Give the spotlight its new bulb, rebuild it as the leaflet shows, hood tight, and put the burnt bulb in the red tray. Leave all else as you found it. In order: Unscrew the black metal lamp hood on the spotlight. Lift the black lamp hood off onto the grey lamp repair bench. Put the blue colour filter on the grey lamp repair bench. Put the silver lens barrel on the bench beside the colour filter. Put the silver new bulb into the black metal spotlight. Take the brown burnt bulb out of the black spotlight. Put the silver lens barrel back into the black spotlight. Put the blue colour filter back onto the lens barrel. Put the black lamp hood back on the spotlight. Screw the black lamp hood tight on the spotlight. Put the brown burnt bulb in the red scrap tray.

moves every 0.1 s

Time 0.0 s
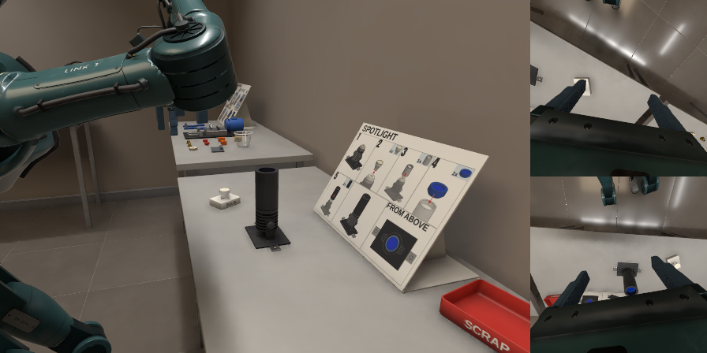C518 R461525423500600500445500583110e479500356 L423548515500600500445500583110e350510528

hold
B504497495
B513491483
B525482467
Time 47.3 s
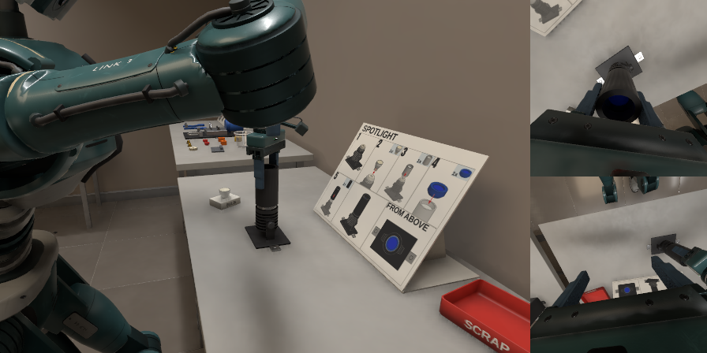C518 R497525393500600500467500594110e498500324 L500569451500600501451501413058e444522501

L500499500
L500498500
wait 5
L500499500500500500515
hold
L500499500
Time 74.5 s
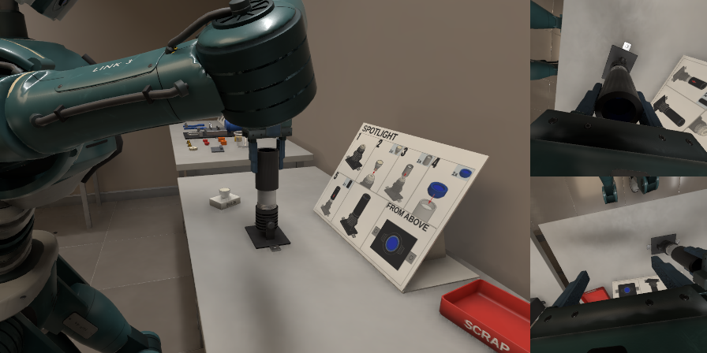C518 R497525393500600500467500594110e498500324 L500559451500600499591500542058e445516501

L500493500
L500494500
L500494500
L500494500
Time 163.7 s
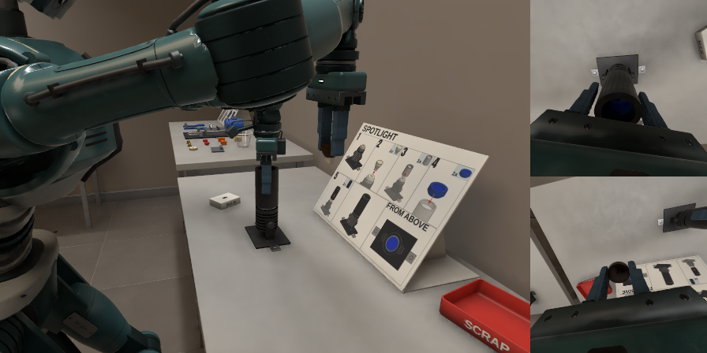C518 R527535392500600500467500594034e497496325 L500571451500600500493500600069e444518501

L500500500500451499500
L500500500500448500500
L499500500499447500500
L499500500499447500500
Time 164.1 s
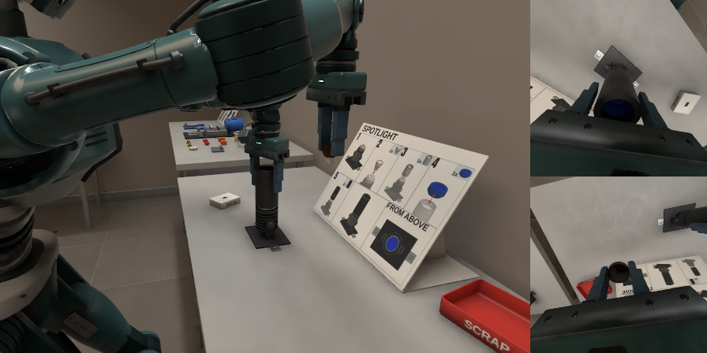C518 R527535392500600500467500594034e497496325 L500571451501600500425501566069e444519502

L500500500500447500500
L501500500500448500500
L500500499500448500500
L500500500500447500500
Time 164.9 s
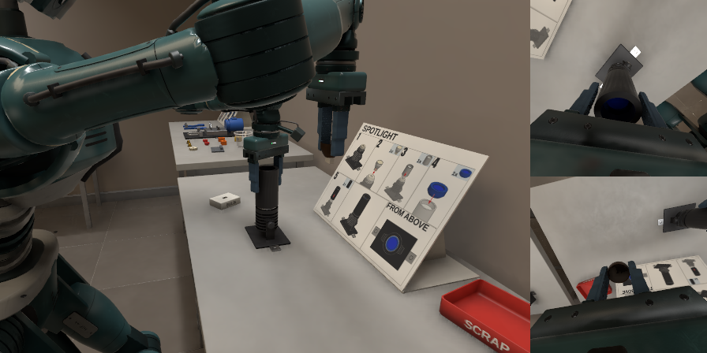C518 R527535392500600500467500594034e497496325 L499571451500600500436500423069e444521501

L500500501500447500500
L500500500500447500500
L500500500500447500500e499500501
L500500500500448500500
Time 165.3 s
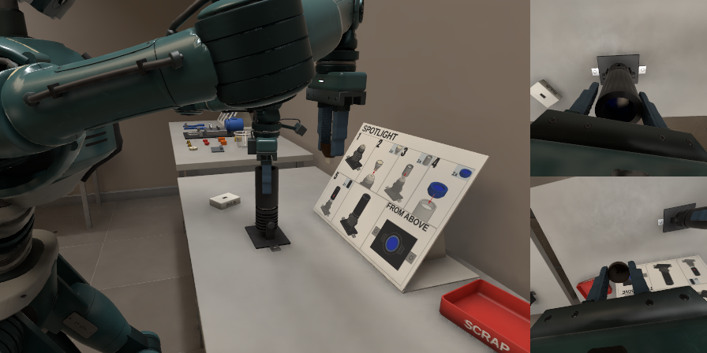C518 R527535392500600500467500594034e497496325 L499571451500600500511500401069e444522501

L500500500500448500500
L500500500500447500500
L500500500500447500500
L500500500500447500500
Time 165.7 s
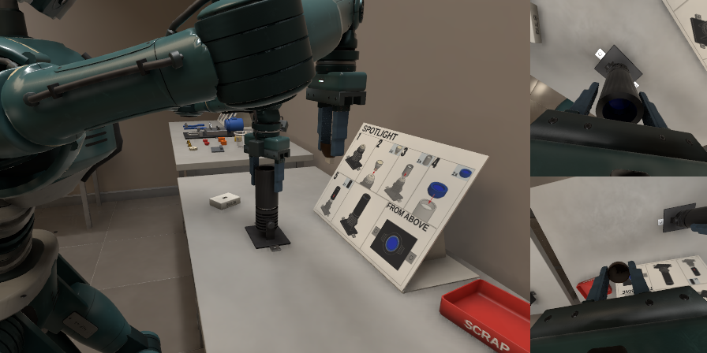C518 R527535392500600500467500594034e497496325 L499571451500600500579500439069e444523501

L500500500500447500500
L500500500500448500500
L500500500500449500500
L500500500500453500500
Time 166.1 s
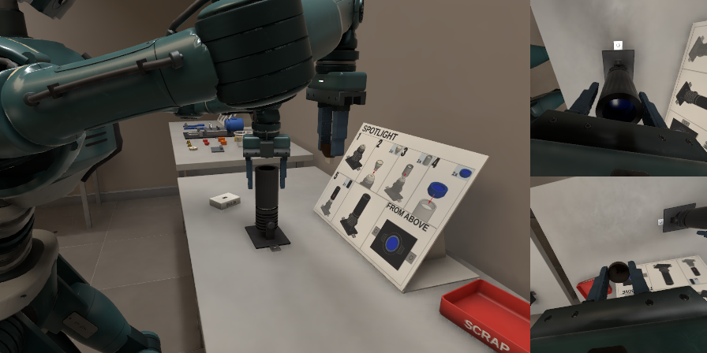C518 R527535392500600500467500594034e497496325 L500571451500600500599500512069e444525501

L500500500500460500500
L500500500500477500500
L500500500500492500500
hold
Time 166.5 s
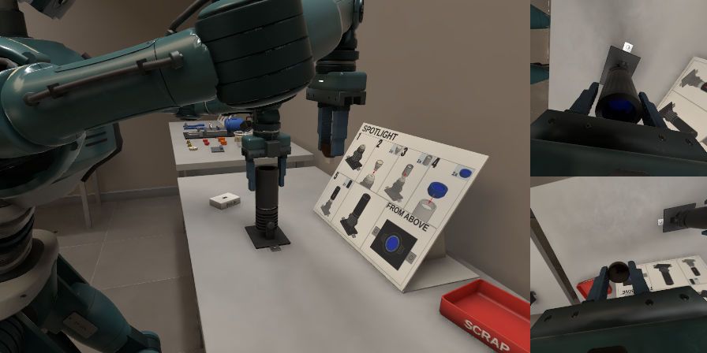C518 R527535392500600500467500594034e497496325 L500571451500600500591500541069e444525501

hold
L500500500500501500460
L500500500500501500460
L500500500500500500460
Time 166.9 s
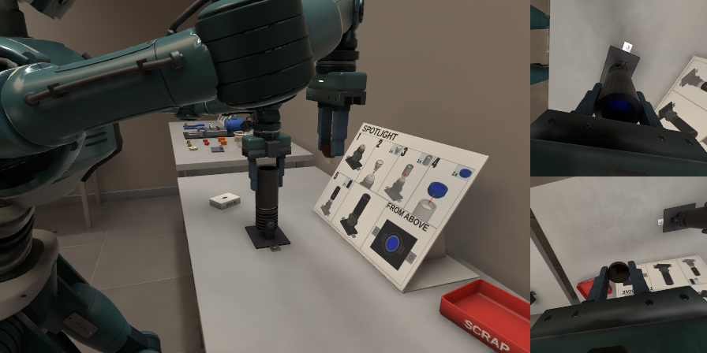C518 R527535392500600500467500594034e497496325 L500571451500600500592500540058e444525501

L499500500500500501460
L499500500500500500490
L499500500500500500490
L499500500500500500490
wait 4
L499500500500509500500
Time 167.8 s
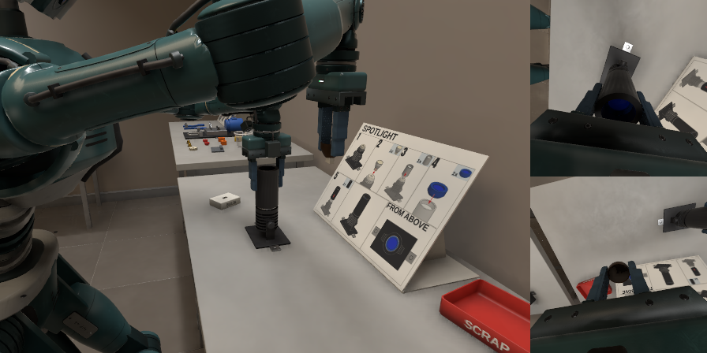C518 R527535392500600500467500594034e497496325 L500571451500600500592500539058e444525501

L499501500500525500500
L499501500500538500500
L499502500500543500500
L499502500500545500500
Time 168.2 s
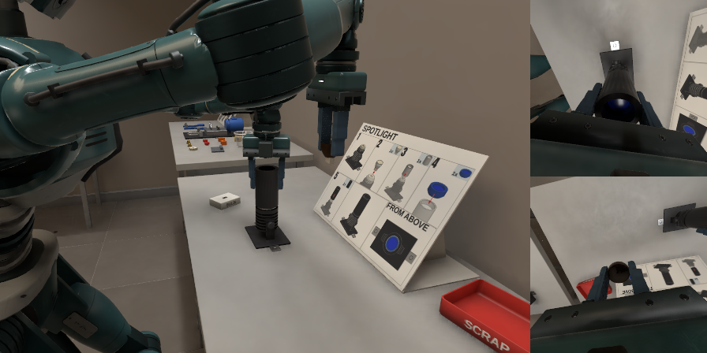C518 R527535392500600500467500594034e497496325 L500571451500600500599500484058e444525501

L499502500500547500500
L499502500500547500500
L499502500500546500500
L498501500500546500500
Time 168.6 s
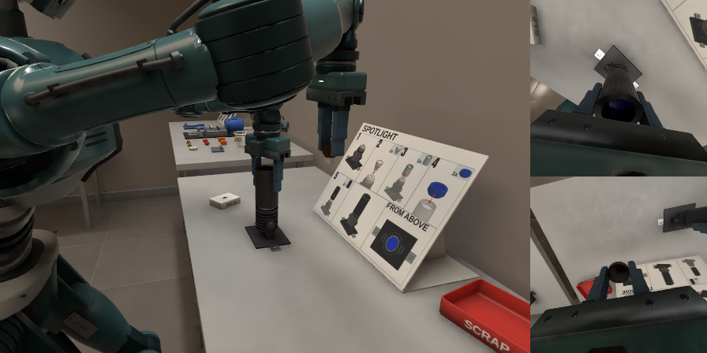C518 R527535392500600500467500594034e497496325 L500571451500600500566500425058e444523501

L498502500500547500500
L498502500500547500500
L498501500500547500500
L498501500500547500500
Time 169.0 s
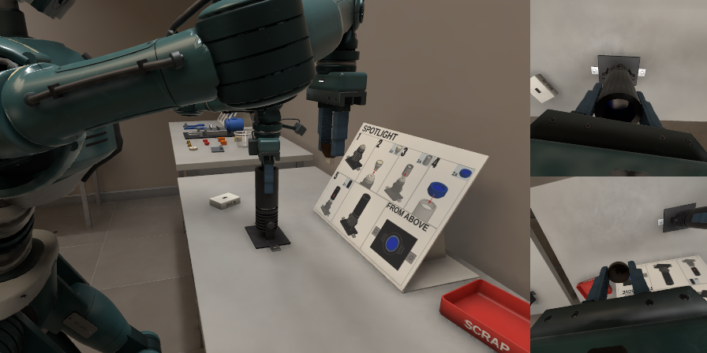C518 R527535392500600500467500594034e497496325 L500571451500600500501500400058e444522501

L498502500500546500500
L498502501500546500500
L498502501500547500500
L498502501500547500500
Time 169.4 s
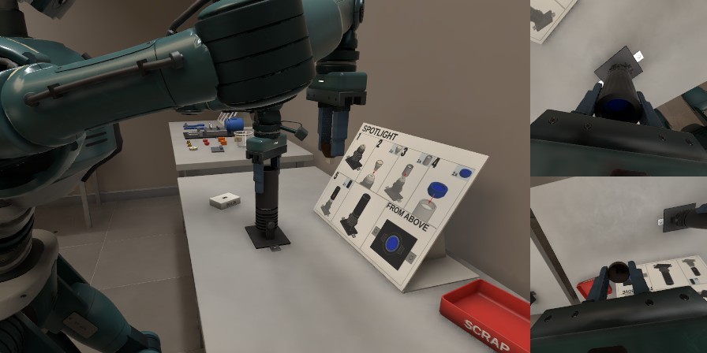C518 R527535392500600500467500594034e497496325 L500572451500600500437500422058e444522501

L498502501500546500500
L498501501500546500500
L499502501500547500500
L499502501500547500500
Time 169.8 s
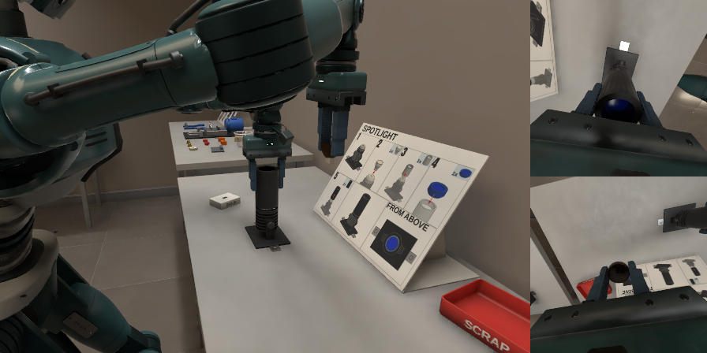C518 R527535392500600500467500594034e497496325 L500572451500600500402500481058e444521501

L499501501500546500500
L499501501500546500500
L499502501500546500500
L499502501500547500500
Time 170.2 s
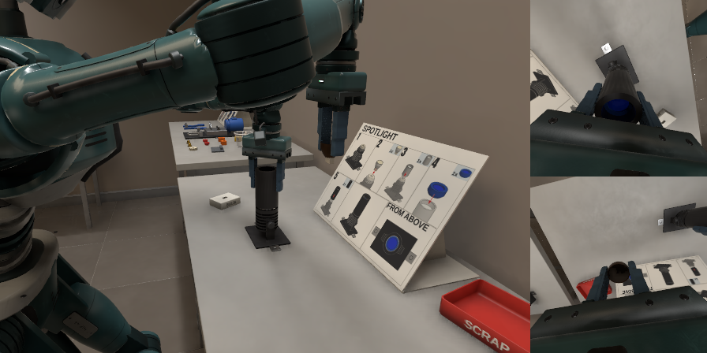C518 R527535392500600500467500594034e497496325 L500572451500600500412500548058e444520501

L499502501500547500500
L499501501500546500500
L500502501500546500500
L500502501500547500500
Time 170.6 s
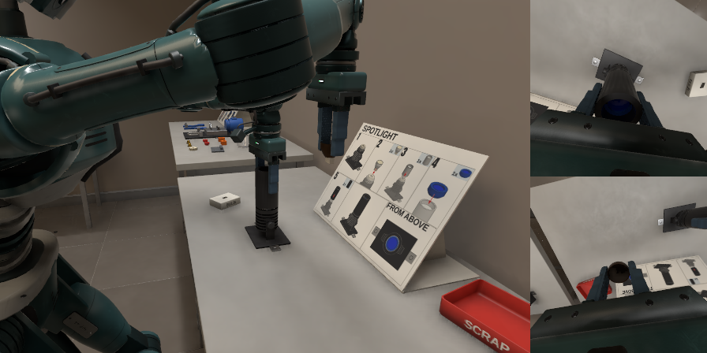C518 R527535392500600500467500594034e497496325 L500572451500600500464500593058e444519501

L500501501500546500500
L500501501500544500500
L500502501500540500500
L500502500500525500500
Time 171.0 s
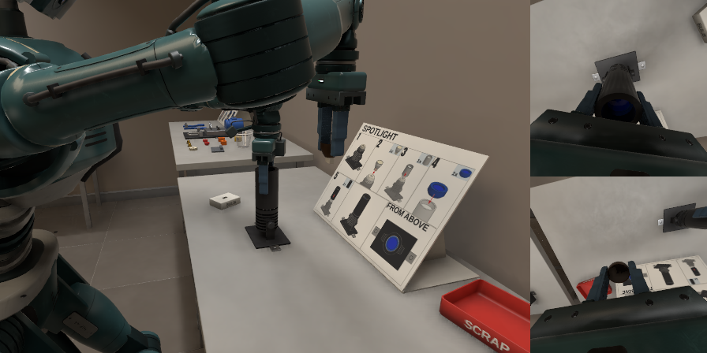C518 R527535392500600500467500594034e497496325 L500572451500600500524500597058e444519501

hold
hold
L500500500500500500500
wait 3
L500500500500500500515
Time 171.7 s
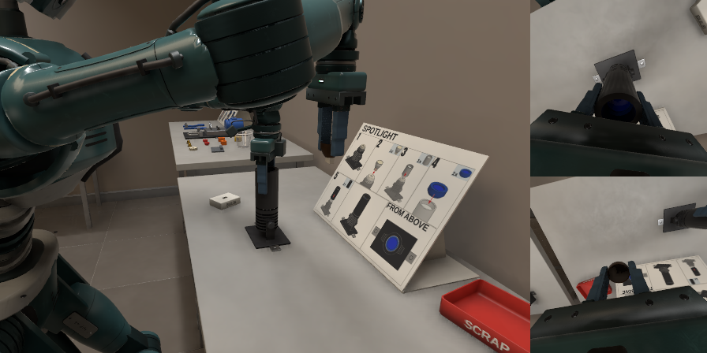C518 R527535392500600500467500594034e497496325 L500572451500600500527500596058e444519501

L500500500500500500510
hold
hold
L500500500500499500500
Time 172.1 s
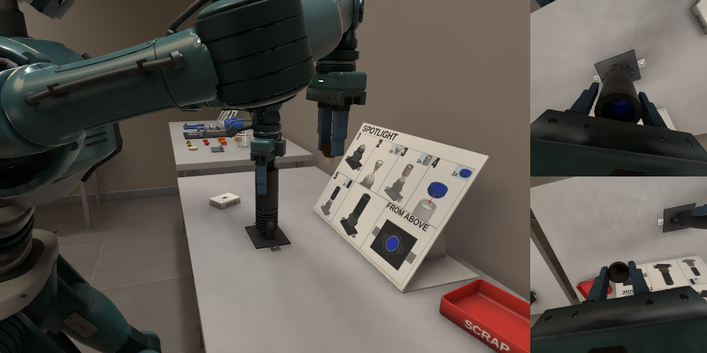C518 R527535392500600500467500594034e497496325 L500572451500600500527500596068e444519501

L500501500500487500500
L500501500500472500500
L500501500500459500500
L500501500500451500500
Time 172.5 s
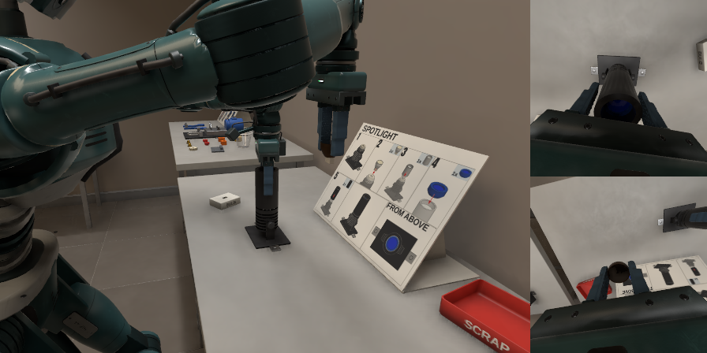C518 R527535392500600500467500594034e497496325 L500572451500600500480500598068e444519501

L500501500500448500500
L500500500500448500500
L500500500500448500500
L500500500500447500500
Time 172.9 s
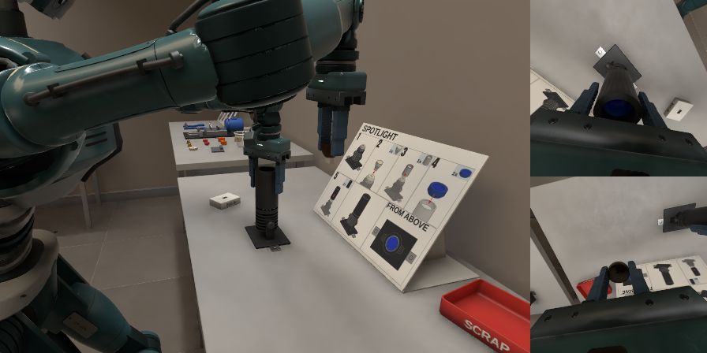C518 R527535392500600500467500594034e497496325 L500572451500600500416500555068e444521501

L500500500500447499500
L500500500500448499500
L500500500500447500500
L500499500500447500500
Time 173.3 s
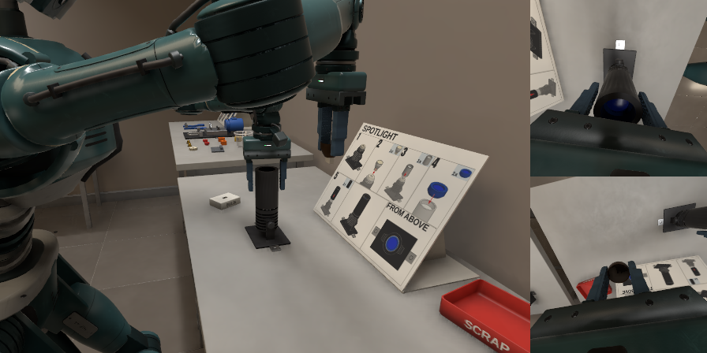C518 R527535392500600500467500594034e497496325 L500572451500600501403500478068e444522501

L500499500500448500500
L500500500500448500500
L500501500500447500500
L500500500500447500500
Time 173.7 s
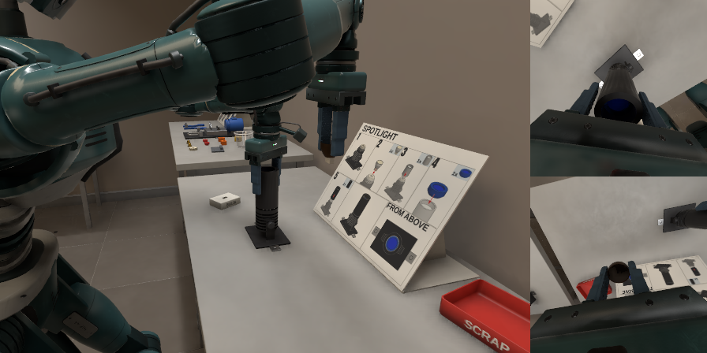C518 R527535392500600500467500594034e497496325 L499572451500600501448500415068e444523501

L500499500500447499500
L500500500500447499500
L500501500500448500500
L500501500500448500500
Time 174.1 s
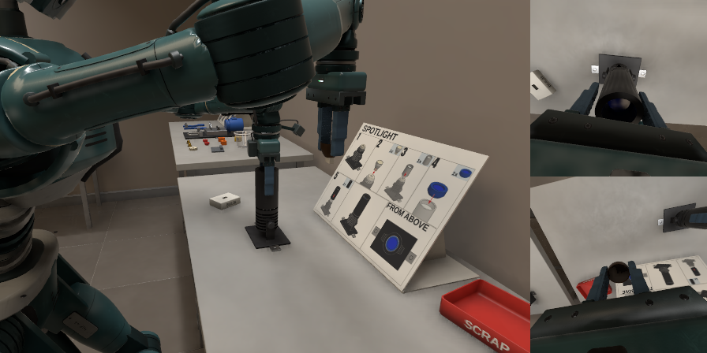C518 R527535392500600500467500594034e497496325 L499572451500600500525500403068e444524501

L500500500500447500500
L500499500500447500500
L500500500500447500500
L500501500500447500500
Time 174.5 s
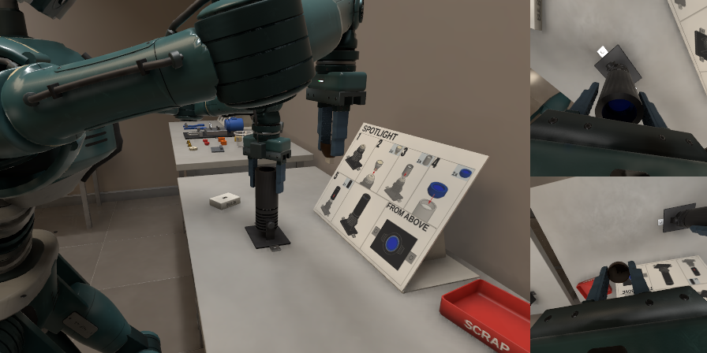C518 R527535392500600500467500594034e497496325 L499572451500600500587500451068e444526500

L500500500500448500500
L500500500500448500500e500500500
L500500500500451500500
L500500500500457500500
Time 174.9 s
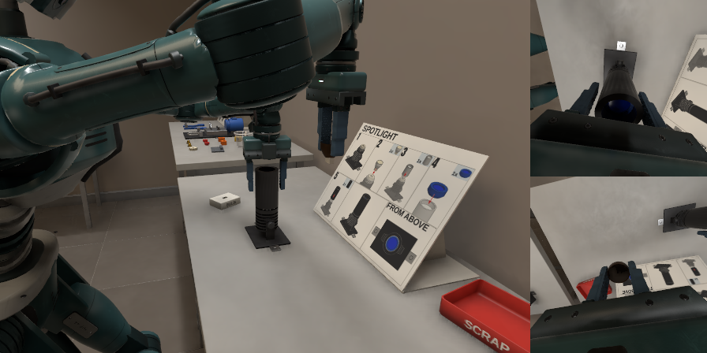C518 R527535392500600500467500594034e497496325 L500572451500600500597500524068e444527500

L500500500500472500500
L500500500500489500500
hold
hold
L500500500500500500460
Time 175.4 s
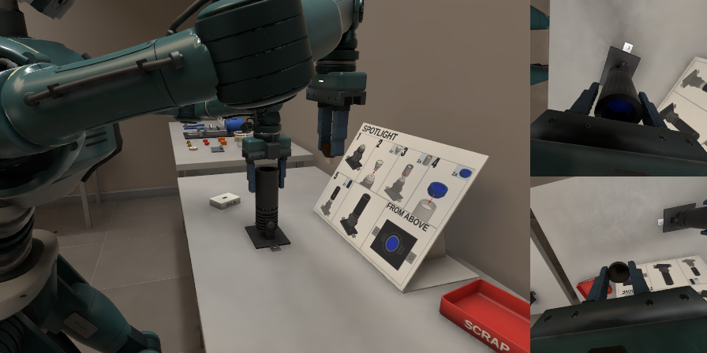C518 R527535392500600500467500594034e497496325 L500572451500600500592500540068e444528500

L500500500500500500460
L500500500500500500460
L500500500500500500460
L499500500500500500490
L499500500500500500490
L499500500500500500490
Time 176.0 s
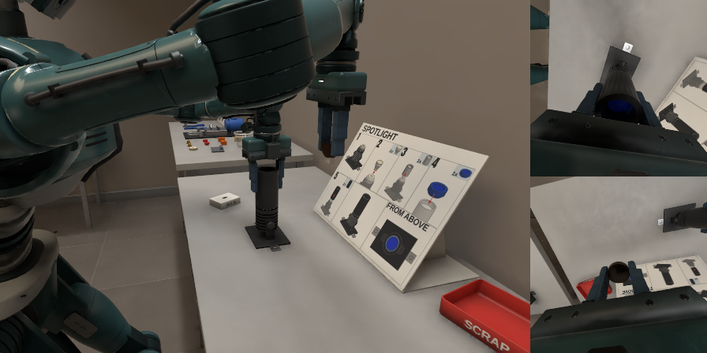C518 R527535392500600500467500594034e497496325 L500572451500600500591500540056e444528500

hold
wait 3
L499500500500505500500
L499500500500520500500
L499501500500535500500
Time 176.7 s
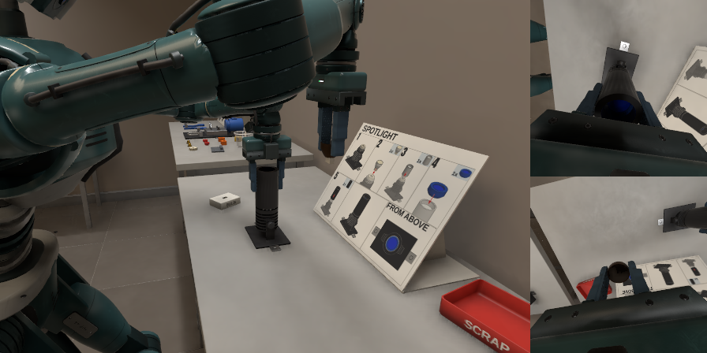C518 R527535392500600500467500594034e497496325 L500572451500600500598500521056e444527500

L499502500500542500500
L499502500500545500500
L499502500500546500500
L499502500500547500500
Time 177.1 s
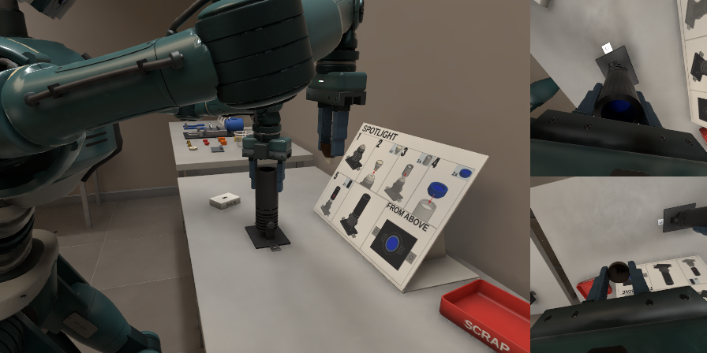C518 R527535392500600500467500594034e497496325 L500572451500600500590500456056e444526501

L499502500500547500500
L498502500500546500500
L498502500500546500500
L498502500500547500500
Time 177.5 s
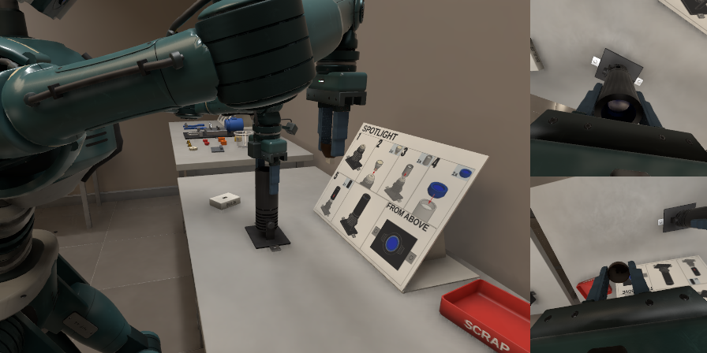C518 R527535392500600500467500594034e497496325 L500572451500600500541500409056e444525501

L498501500500547500500
L498501500500547500500
L498502500500546500500
L498502501500544500500
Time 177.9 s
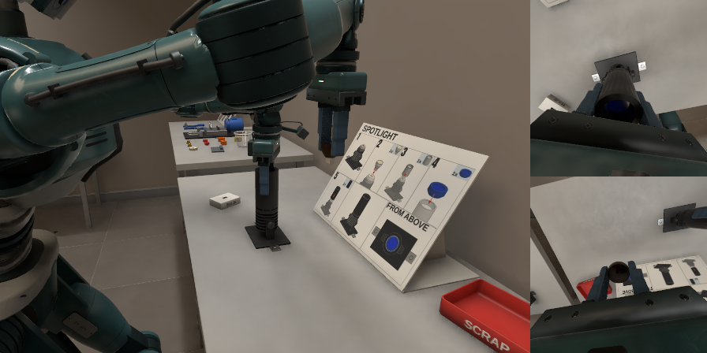C518 R527535392500600500467500594034e497496325 L500572451500600500473500404056e444523501

L498502501500542500500
L498502501500537500500
L498502501500531500500
L498501501501525500500
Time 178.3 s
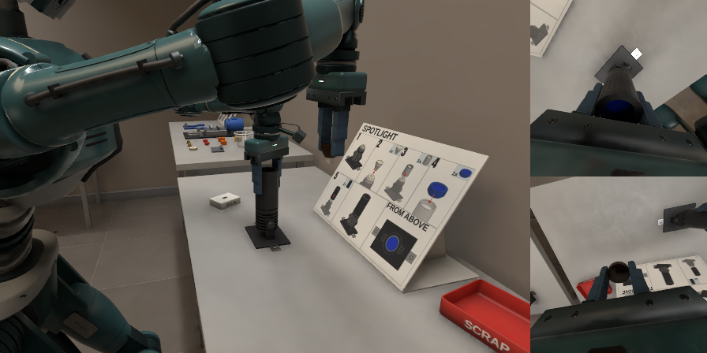C518 R527535392500600500467500594034e497496325 L500573451500600500429500430056e444523501

L498502501501520500500
L498502501500518500500
L498502501500518500500
L499502501500518500500
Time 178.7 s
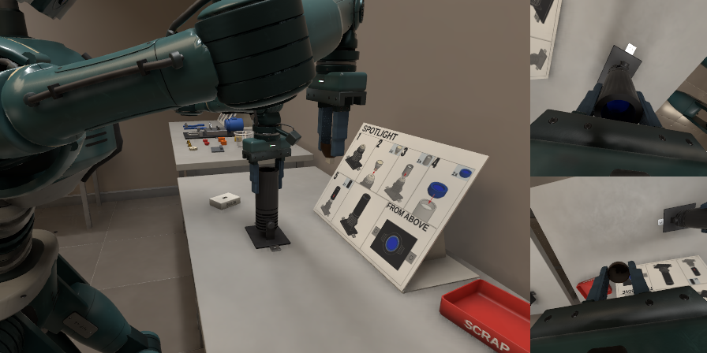C518 R527535392500600500467500594034e497496325 L500573451500600500413500452056e444522501

L499502501500517500500
L499502501500517500500
L499502501500517500500
L499502502500517500500
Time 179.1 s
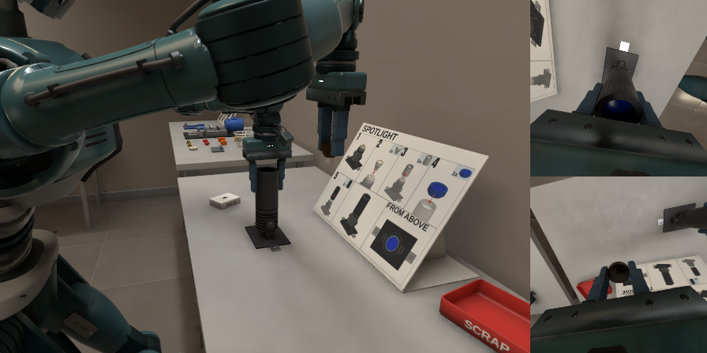C518 R527535392500600500467500594034e497496325 L500573451500600500403500475056e444522501

L499501502500518500500
L499502502500518500500
L499502501500517500500
L499502501500517500500
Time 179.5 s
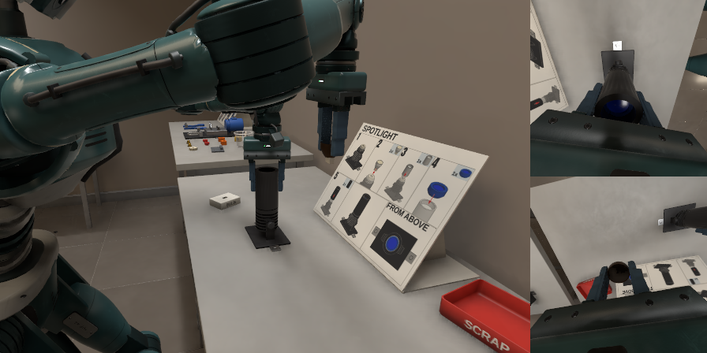C518 R527535392500600500467500594034e497496325 L500573451500600500400500501056e444522501

L499502501500517500500
L499501502500517500500
L499502502500518500500
L499502502500518500500
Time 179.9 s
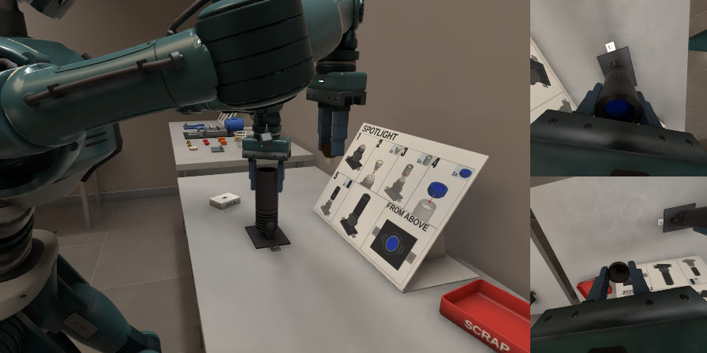C518 R527535392500600500467500594034e497496325 L500573451500600500404500527056e444521501

L499502501500517500500
L499502501500517500500
L499501501500518500500
L499502501500518500500
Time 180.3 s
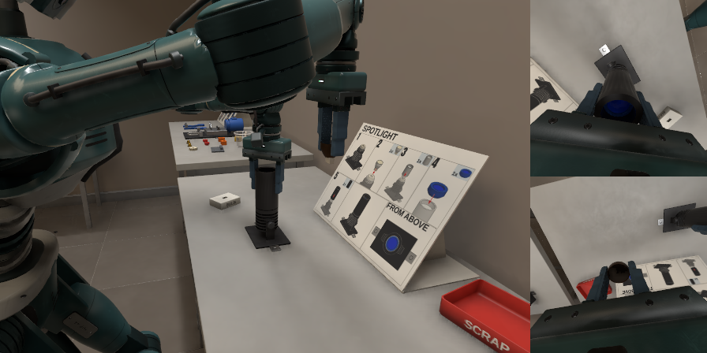C518 R527535392500600500467500594034e497496325 L500573451500600500414500550056e444521501

L499502501500518500500
L500502501500518500500
L500501501500518500500
L500502501500518499500
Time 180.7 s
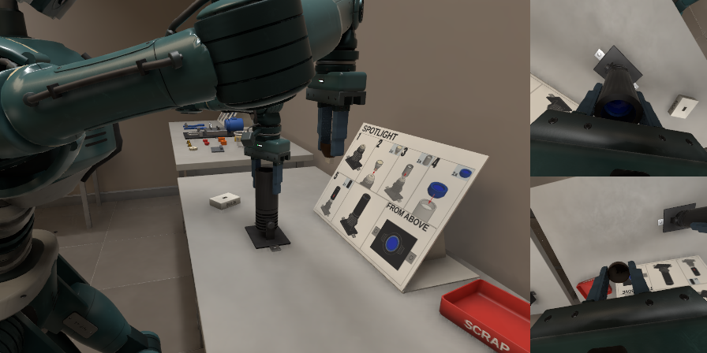C518 R527535392500600500467500594034e497496325 L500573451500600500429500571057e444521501

L500502501500518499500
L499501501500520500500
L500500500500496500500
hold
